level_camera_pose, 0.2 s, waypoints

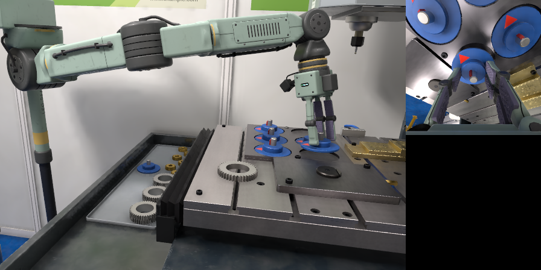R 280 203 690, 18 97 -19, 73 0 68, 45. Base. Camera 1111, 1 29 96, 100 -4 0
R570551422518597481573500568045 B500500500

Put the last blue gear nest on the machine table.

R571551423519596481573500568034
